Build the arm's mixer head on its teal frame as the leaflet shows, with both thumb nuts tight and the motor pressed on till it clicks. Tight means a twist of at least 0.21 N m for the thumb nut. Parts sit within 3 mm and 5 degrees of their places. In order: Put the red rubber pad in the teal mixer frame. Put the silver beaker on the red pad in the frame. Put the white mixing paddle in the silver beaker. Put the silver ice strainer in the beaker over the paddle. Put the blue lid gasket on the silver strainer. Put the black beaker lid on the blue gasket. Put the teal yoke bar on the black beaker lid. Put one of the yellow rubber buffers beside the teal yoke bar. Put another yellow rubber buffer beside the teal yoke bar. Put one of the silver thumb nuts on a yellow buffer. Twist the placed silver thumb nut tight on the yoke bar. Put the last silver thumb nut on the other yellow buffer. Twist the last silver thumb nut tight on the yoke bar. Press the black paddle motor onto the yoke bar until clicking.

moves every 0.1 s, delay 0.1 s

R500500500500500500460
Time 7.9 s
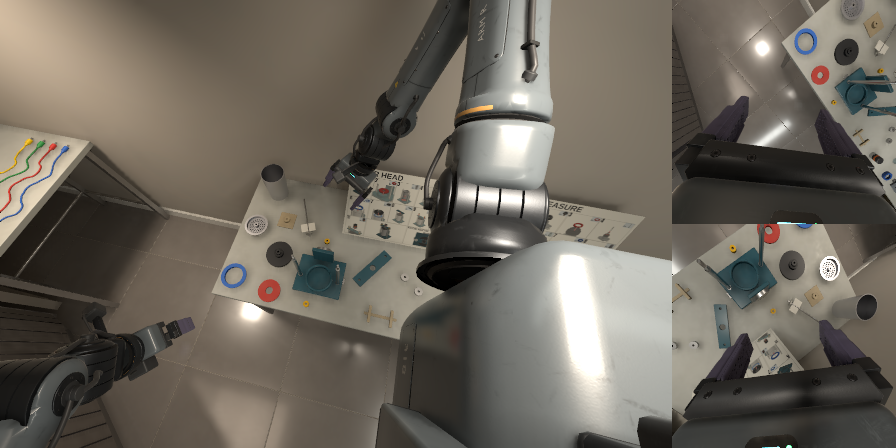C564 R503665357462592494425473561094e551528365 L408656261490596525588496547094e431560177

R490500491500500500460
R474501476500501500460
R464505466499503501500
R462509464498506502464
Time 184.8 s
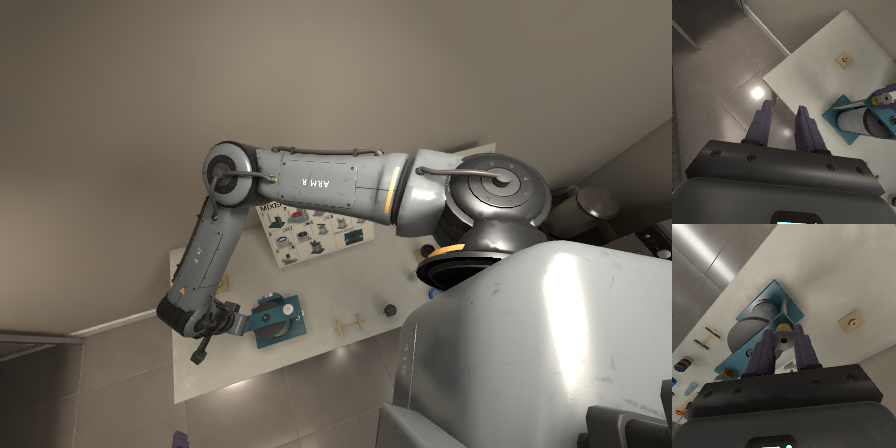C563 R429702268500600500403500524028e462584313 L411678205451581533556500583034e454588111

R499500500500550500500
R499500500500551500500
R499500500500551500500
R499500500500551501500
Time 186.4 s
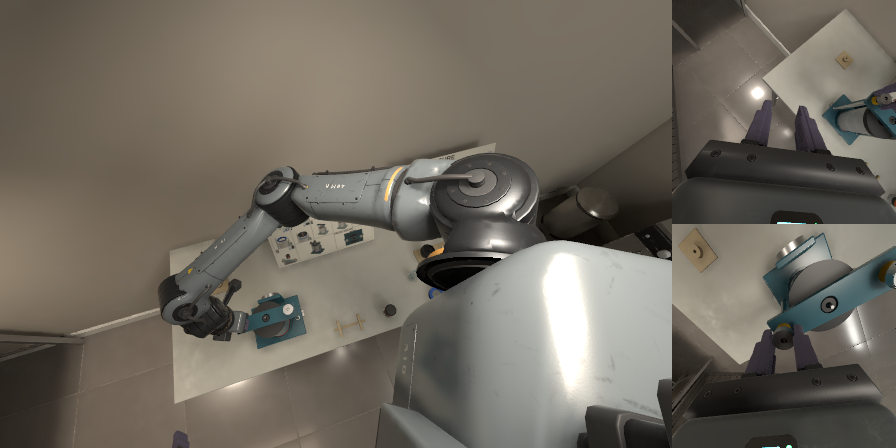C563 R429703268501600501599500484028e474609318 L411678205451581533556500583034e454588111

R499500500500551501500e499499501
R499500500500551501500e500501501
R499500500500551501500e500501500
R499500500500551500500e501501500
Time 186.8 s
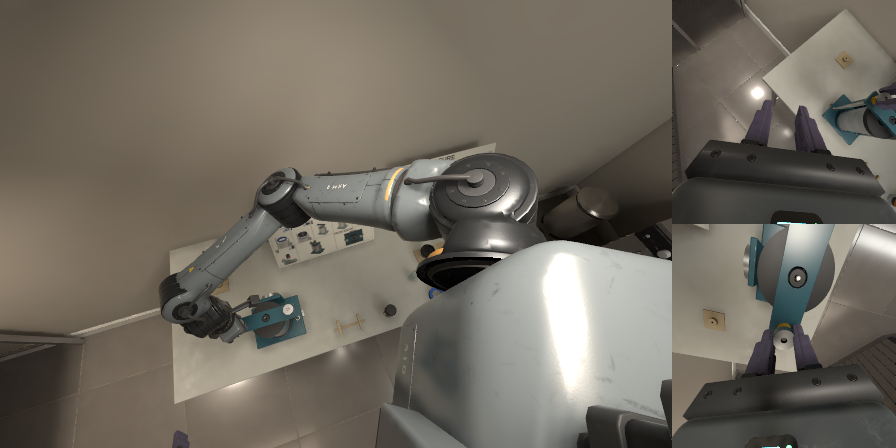C563 R429703267500600500558500419028e475610319 L411678205451581533556500583034e454588111

R499500500500551500500e500499500
R499500500500547501500
R499500500500529500500e501502500
R499500500500510500500
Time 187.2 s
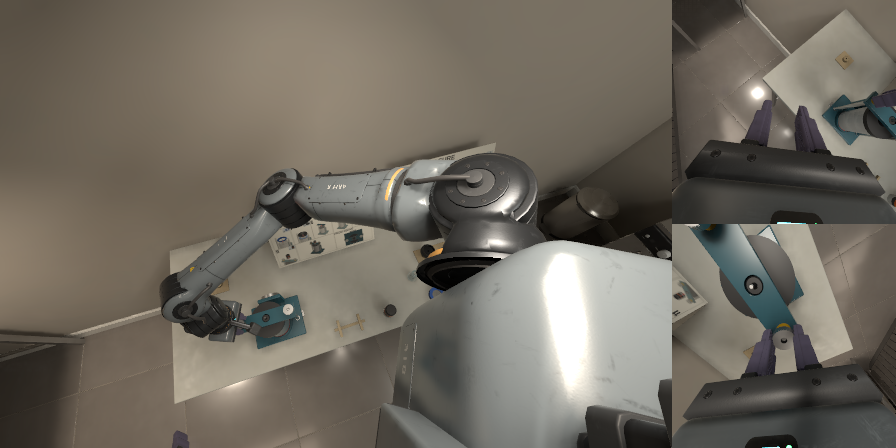C563 R429703267500600500486500401028e475611319 L411678205451581533556500583034e454588111

hold
hold
R499500500501499500510
hold
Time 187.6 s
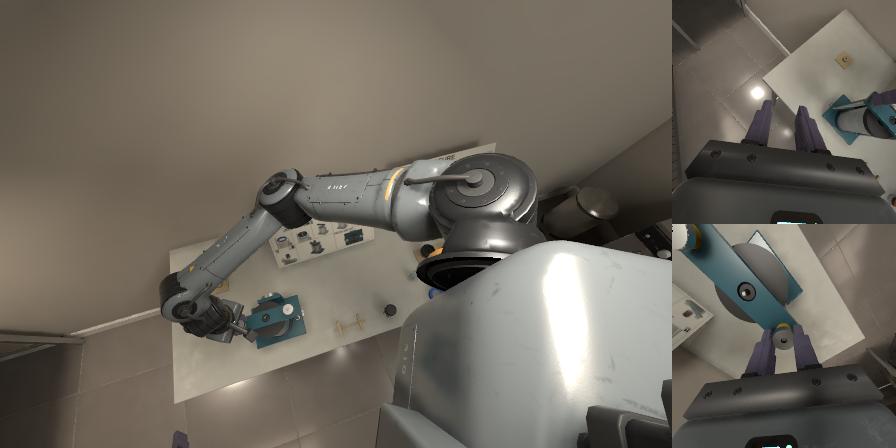C563 R429703267501600500477500403028e475611319 L411678205451581533556500583034e454588111

R499500500500500501500
hold
hold
R500501500500499500500
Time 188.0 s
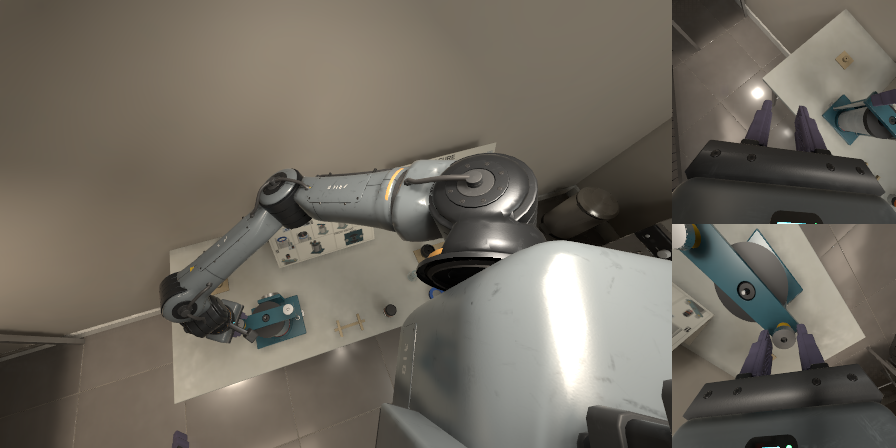C563 R428702268500600500477500403038e475611319 L411678205451581533556500583034e454588111

R501501500500488500500
R501500500500467500500
R500499500500453500500
R500500500500449500500
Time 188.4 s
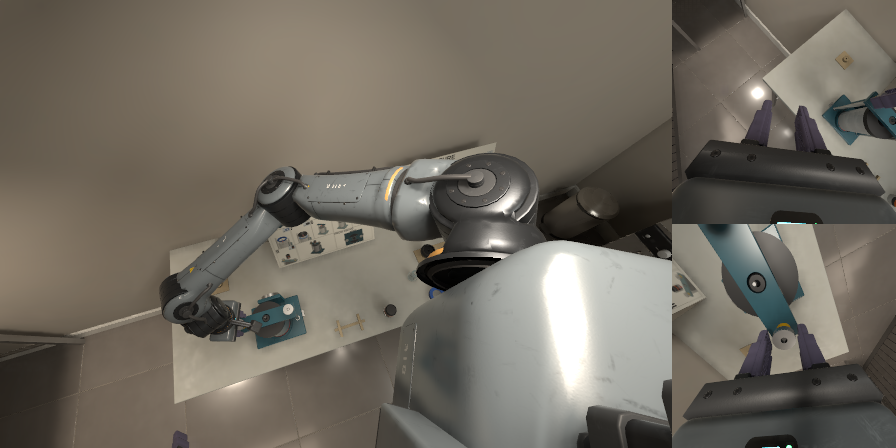C563 R429703268500600500510500401038e474609319 L411678205451581533556500583034e454588111

R500500500500449499500e492485499
R500500500500449499500
R499500500500449500500
R501500500500449500500
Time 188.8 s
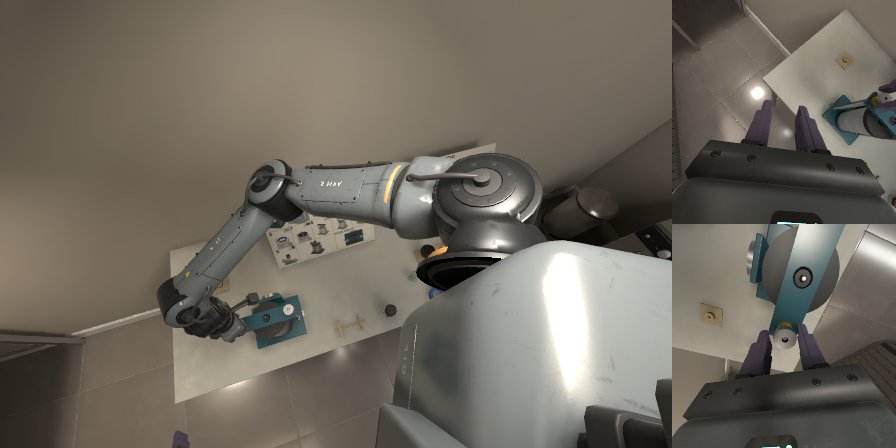C563 R428703268500600500578500437038e471604319 L410678205451581533556500583034e454589111

R500500500500450500500e492485499
R499500499500450500500
R500499500500449500500
R500499500500449500500
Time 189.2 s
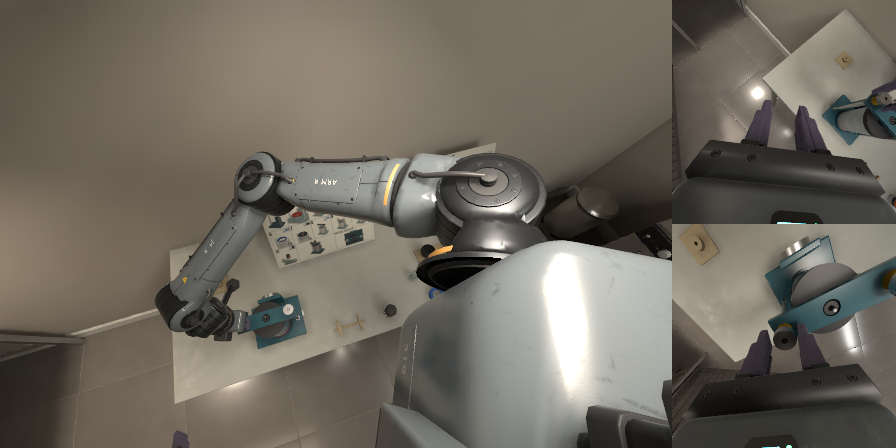C563 R428703267500600500599500510038e468598318 L411678205451581533556500583034e454588111

R500500500500449500500e492484495
R500500499500449500500
R500500500500450500500
R500500501500450500500
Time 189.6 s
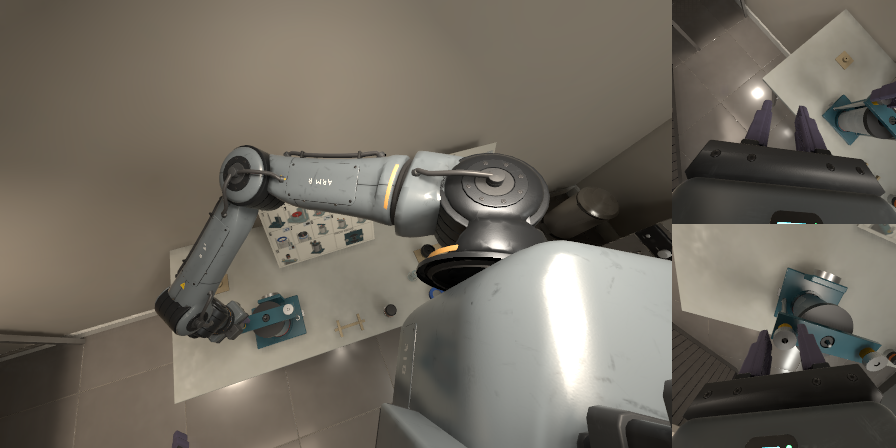C563 R428703267500600500563500578038e465591316 L411678205451581533556500583034e454588111

R500500500500449500500
R500500499500449499500
R500499500500449499500e498494497
R500499501500449500500e501499502
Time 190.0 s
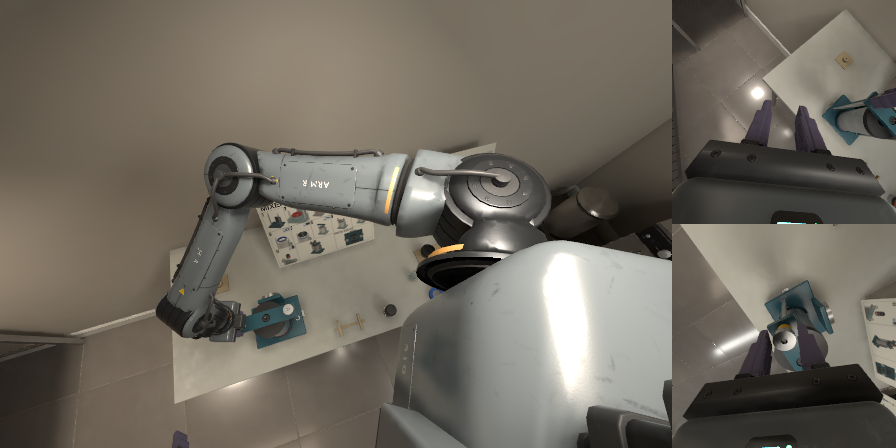C563 R428703267500600501490499599038e462585313 L411678205451581533556500583034e454588111

R501501501500449500500e500501500
R500501500500449500500e501501501
R500500499500449500500e500501500
R500499500500449500500e499499499
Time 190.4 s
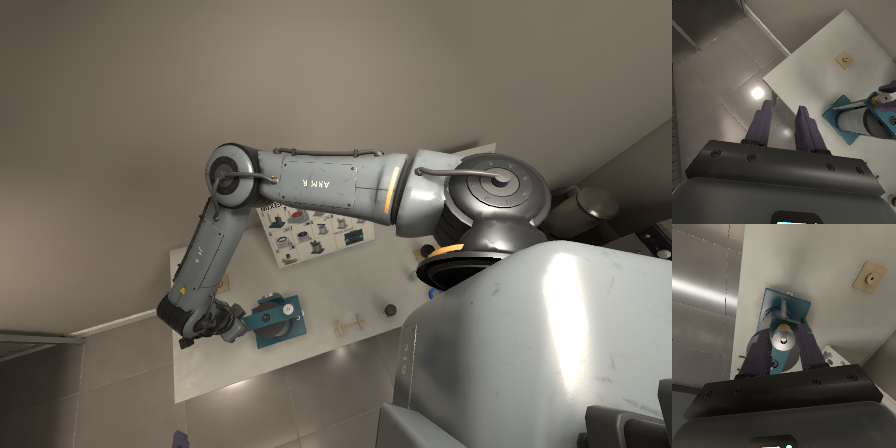C563 R429703268500600500422500563038e462585313 L411678205451581533556500583034e454588111

R500499500500461500500e500500501
R499500500500482500500
hold
R500500500
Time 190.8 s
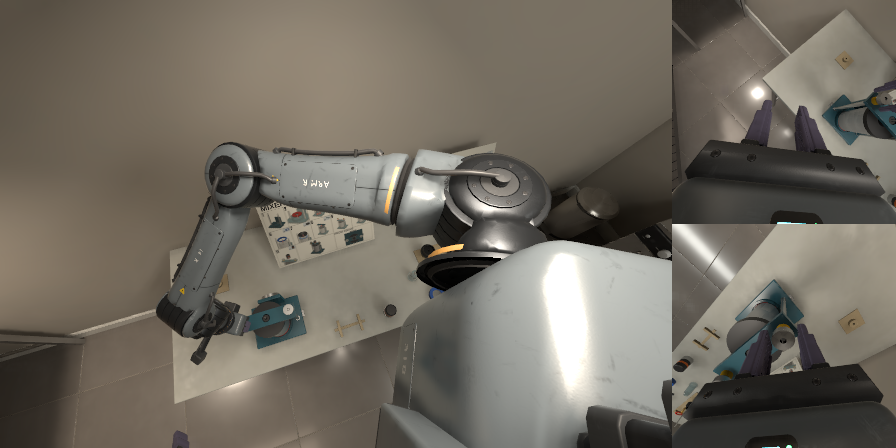C563 R428703268500600501402500522038e462585313 L411678205451581533556500583034e454588111

R500500500500500500462
hold
R500500500
hold
hold
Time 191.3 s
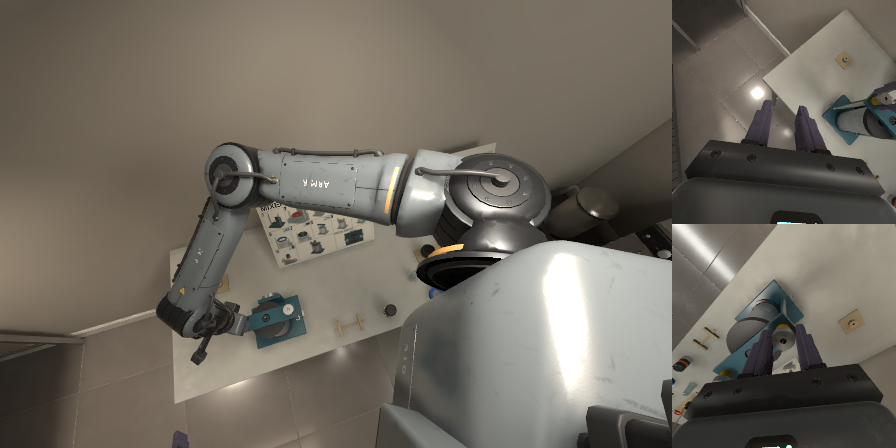C563 R429703267500600500402500522029e462585313 L411678205451581533556500583034e454588111

hold
R499500500500512500500
R499500500500533500500
R499500500500547500500
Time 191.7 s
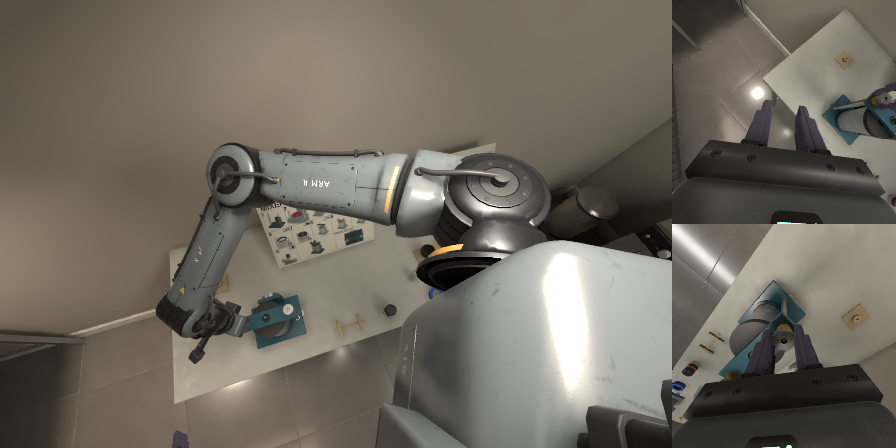C563 R429703267500600501407500536029e462586313 L411678205451581533556500583034e454588111

R499500500500551500500
R499500500500551500500
R499500500500551501500
R499500500500550501500
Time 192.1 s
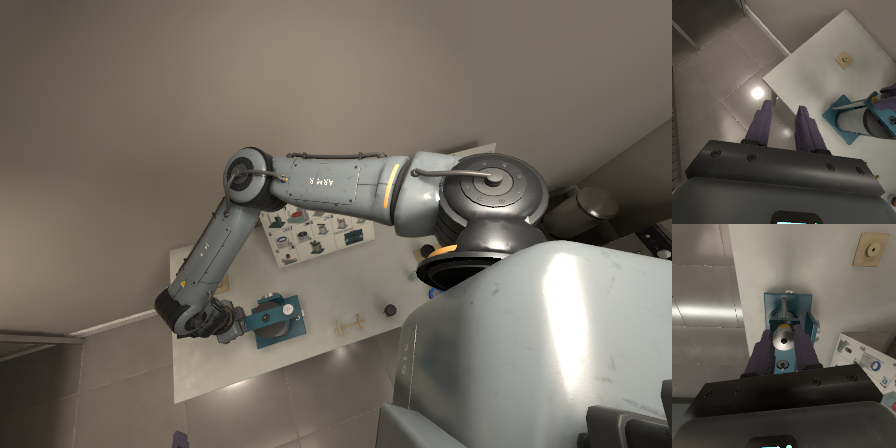C563 R429703267500600500459500591029e465593316 L411678205451581533556500583034e454588111

R499500500500550500500
R499500500500551500500
R499500500500551501500
R499500500500551501500
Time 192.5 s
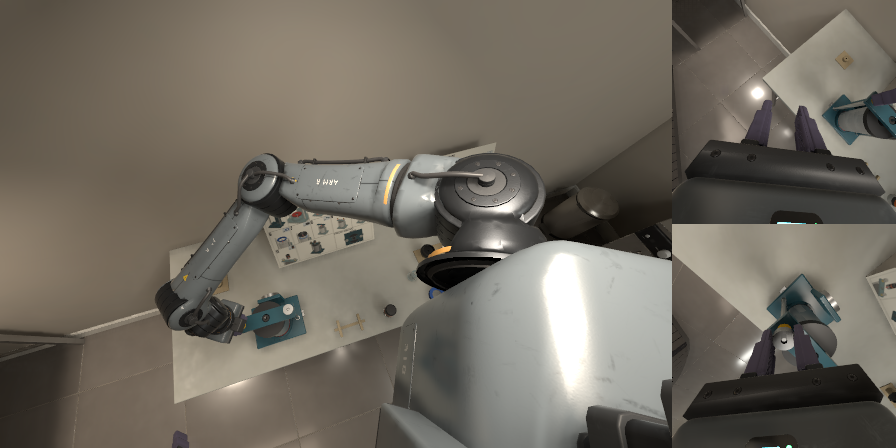C563 R429703268500600500535500594029e469599318 L411678205451581533556500583034e454588111

R499500500500551500500
R499500500500551500500e506510500
R499500500500551500500
R499500500500551500500
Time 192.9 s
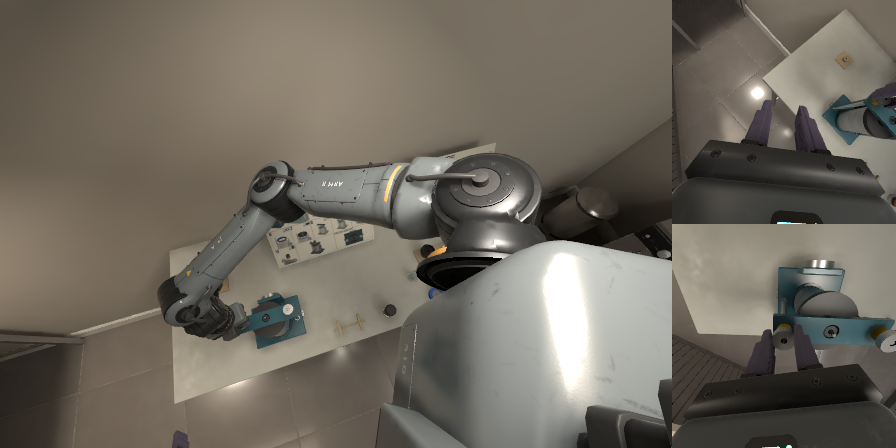C563 R429703268500600500591500542029e472605319 L411678205451581533556500583034e454588111

R499500500500551500500
R499500500500551500500
R499500500500551500500e501503499
R499500500500551500500
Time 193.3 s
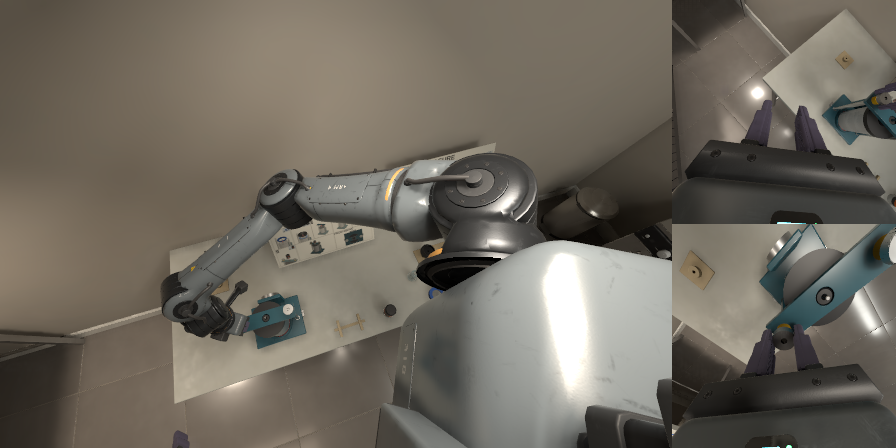C563 R429703268500600500594500465029e475611319 L411678205451581533556500583034e454588111

R499500500500551500500e499500499
R499500500501551500500e498497499
R499500500501551500500e499499499
R499500500500551500500e500501500
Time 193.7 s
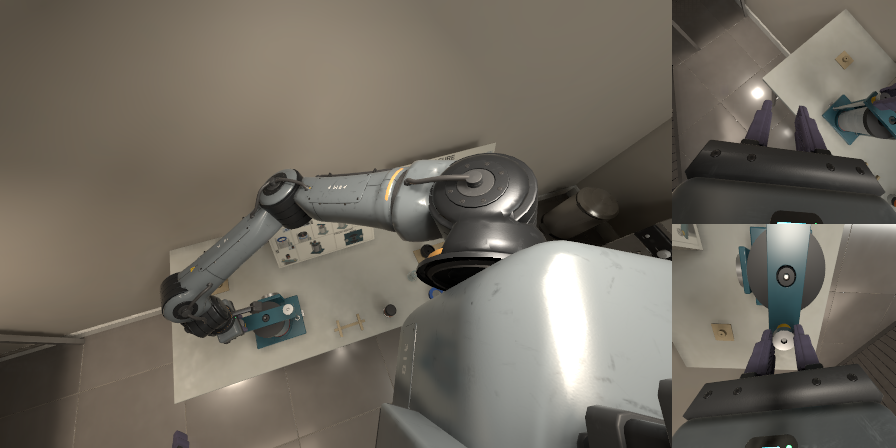C563 R429703268500600500542500409029e475611319 L411678205451581533556500583034e454588111

R499500500500551501500e500501500
R499500500500539501500
R499500500500518500500
hold
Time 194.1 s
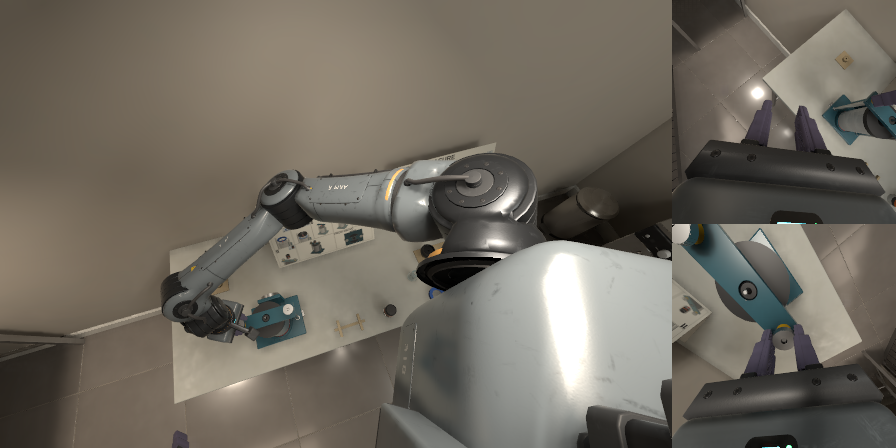C563 R429703267500600500479500402029e476611319 L411678205451581533556500583034e454588111

hold
R499500501501500500510
R499500501501500500509
hold
hold
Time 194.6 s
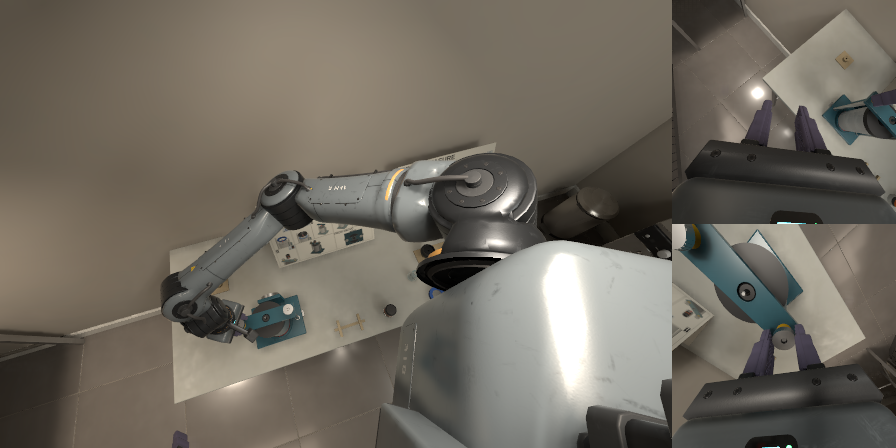C563 R429703268500600500477500403038e476612318 L411678205451581533556500583034e454588111

R500500499500496500500
R500500499500478500500
R500500500500459500500
R500500500500450500500e493487502
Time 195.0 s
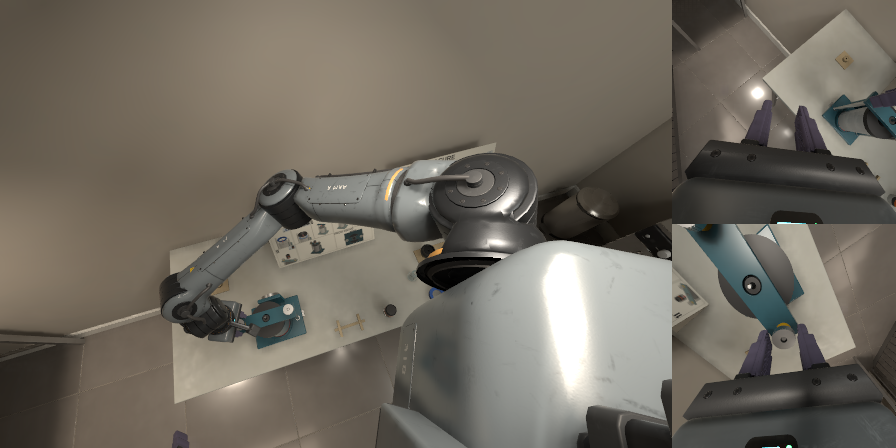C563 R428703268500600500501500400038e475611318 L411678205451581533556500583034e454588111

R501500500500449500500
R500500500500449500500
R500500500500449499500
R500500500500449499500e492485499
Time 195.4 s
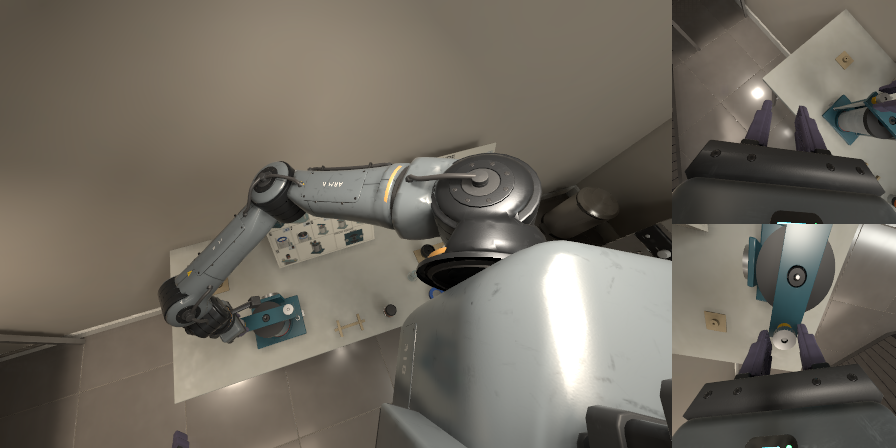C563 R428703268500600500571500430038e472606319 L411678205451581533556500583034e454588111

R500500500500449500500
R500500500500449500500
R500500499500449500500
R500499499500450500500e492484497
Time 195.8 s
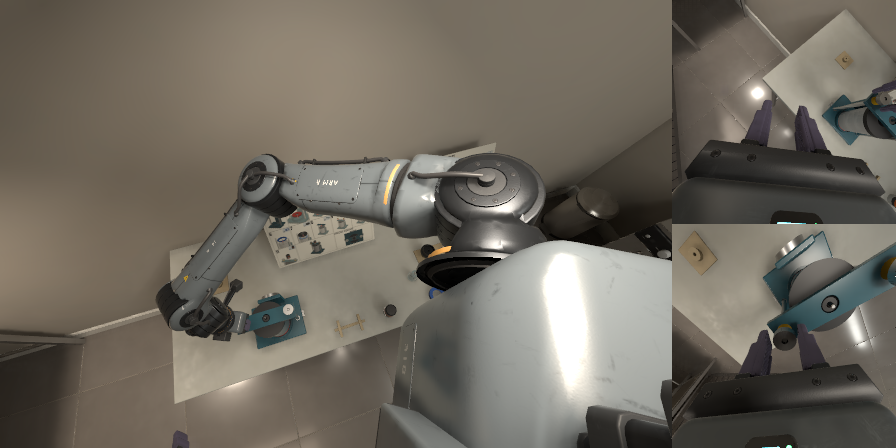C563 R428703268500600500600500501038e469600318 L411678205451581533556500583034e454588111

R501500500500450500500
R500500501500449500500
R500500500500449499500
R499499500500449500500
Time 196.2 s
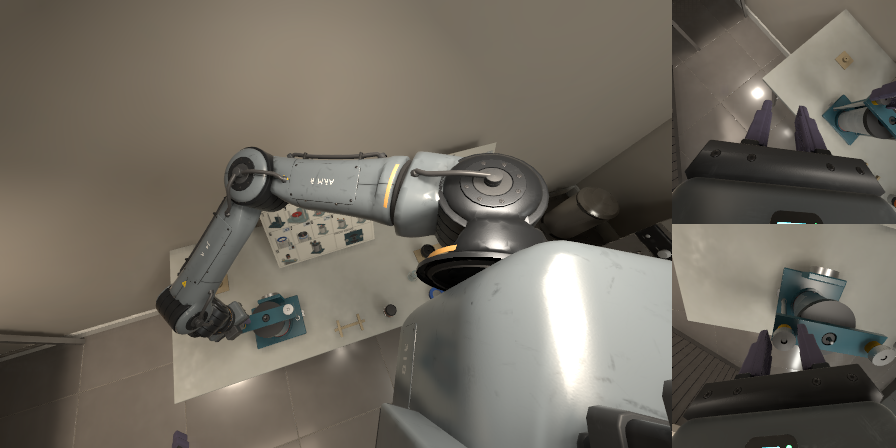C563 R429703268500600500570500571038e466593317 L411678205451581533556500583034e454588111

R500500500500449500500e493482493
R501500500500449500500
R500499499500449500500e496491495
R500500501500450500500e499498499
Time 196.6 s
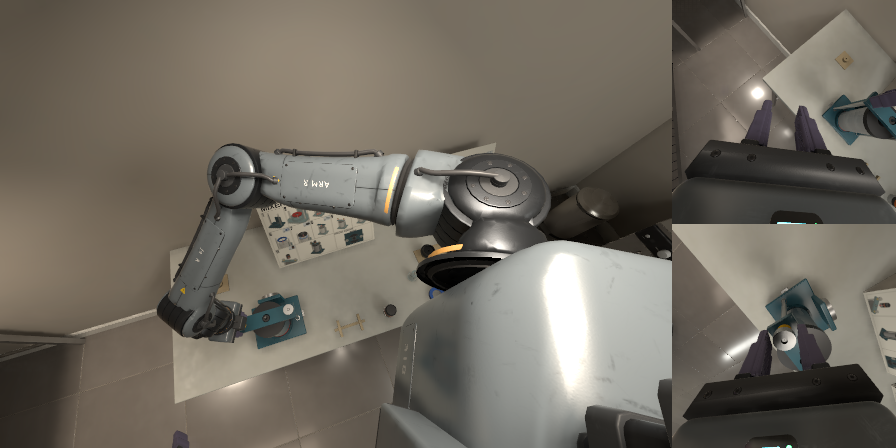C563 R428703267500600500499500600038e462586313 L411678205451581533556500583034e454588111

R500500501500450500500e500500501
R500500500500449500500e499500499
R500500500500449499500e501501501
R499500500500449500500e500502500
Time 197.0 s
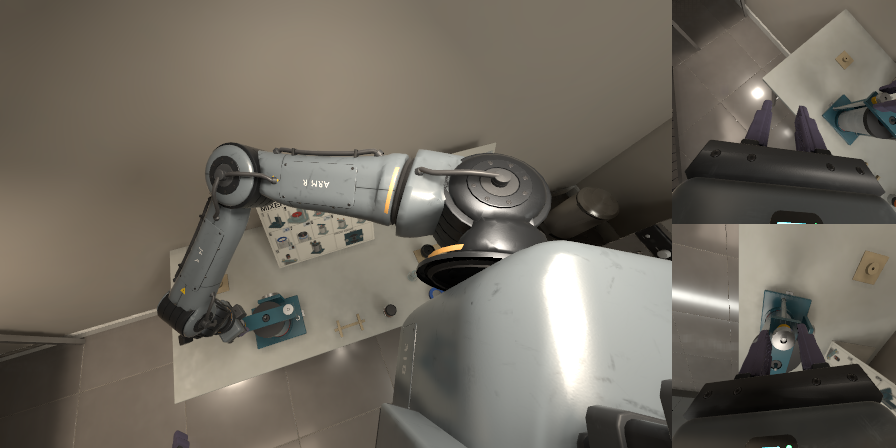C563 R429703268500600500429500570038e462585313 L411678205451581533556500583034e454588111

R500500500500453500500e500499500
R500500500500471500500
R500500500500490500500
hold
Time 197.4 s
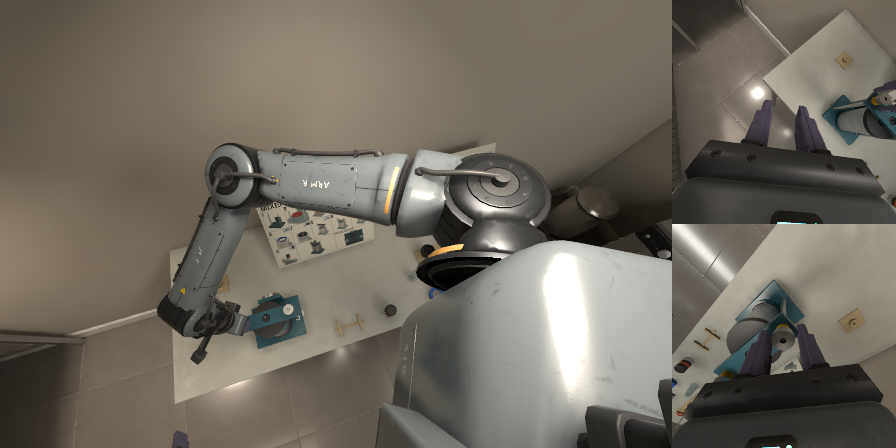C563 R428703268500600500403500522038e462585313 L411678205451581533556500583034e454588111

R500500499500500500462
hold
R500500500
hold
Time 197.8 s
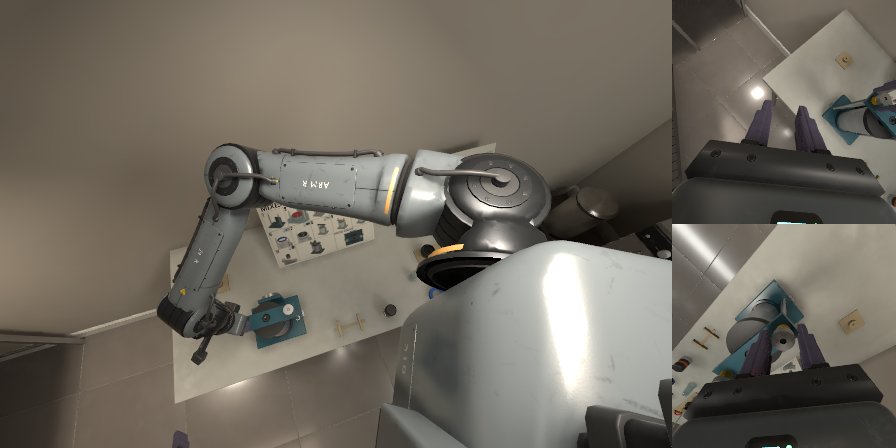C563 R428703267500600500402500522038e462585313 L411678205451581533556500583034e454588111

hold
hold
hold
hold
R499500500500504500500
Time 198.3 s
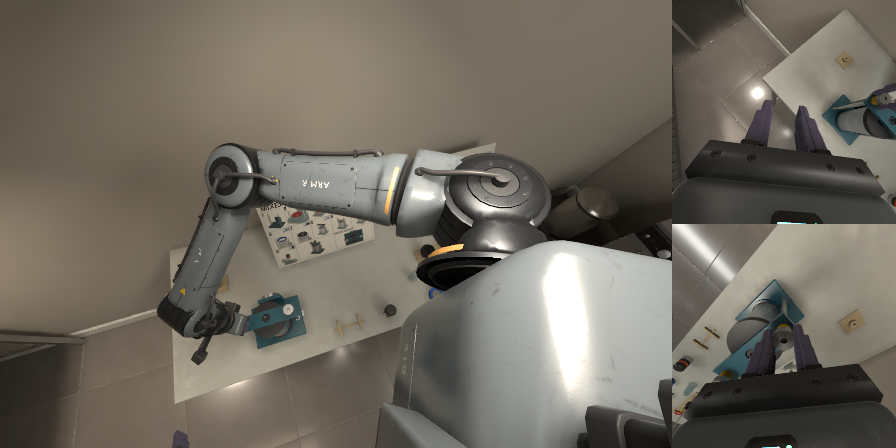C563 R429703268500600500402500522028e462585313 L411678205451581533556500583034e454588111

R499500500500522500500
R499500500500541500500
R499500500500550500500
R499500500500551500500
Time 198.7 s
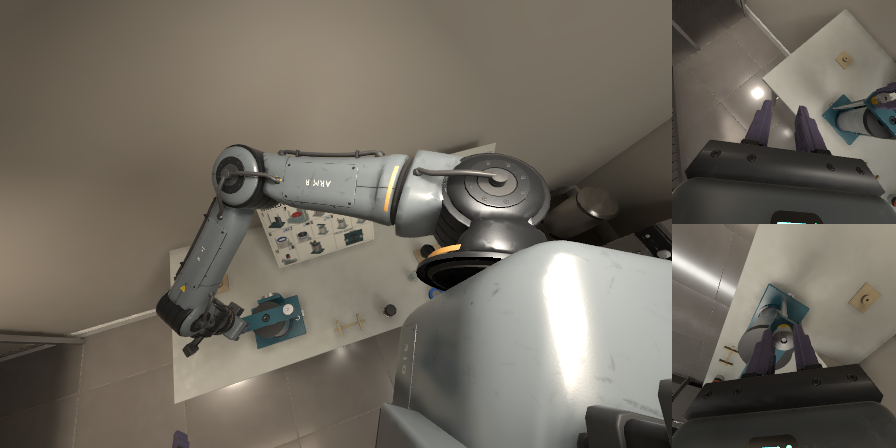C563 R429703268500600500420500560028e463588314 L411678205451581533556500583034e454588111

R499500500500551500500
R499500500500551501500
R499500500500551501500
R499500500500551500500
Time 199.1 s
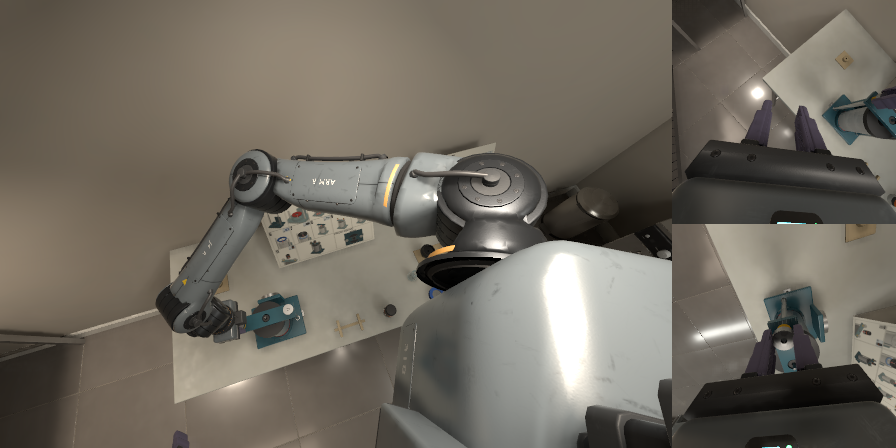C563 R429703268500600500486500599028e467595317 L411678205451581533556500583034e454588111

R499500500500551500500
R499500500500551500500
R499500500500551500500e506511501
R499500500500551500500
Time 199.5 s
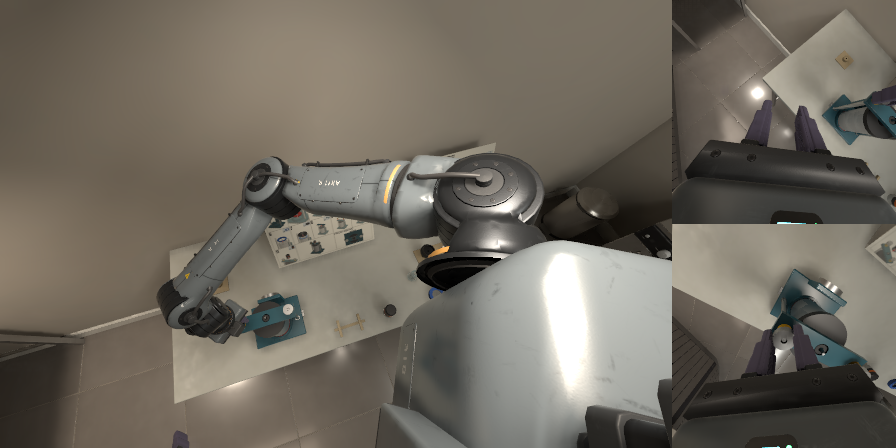C563 R429703268500600500560500580028e470602319 L411678205451581533556500583034e454588111

R499500500500551500500
R499500500500551500500
R499500500500551500500
R499500500500551500500
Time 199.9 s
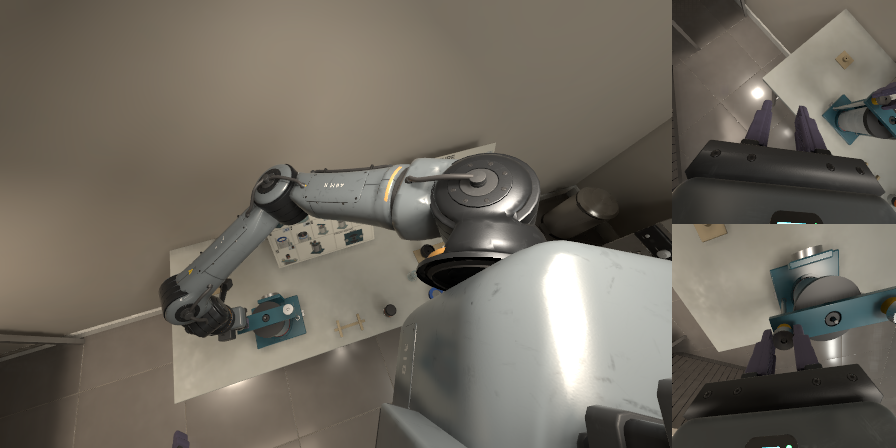C563 R429703268500600500599500514028e473607319 L411678205451581533556500583034e454588111

R499500500500551500500
R499500500501551500500e501502499
R499500500501551500500e499498500
R499500500500551500500e499499500
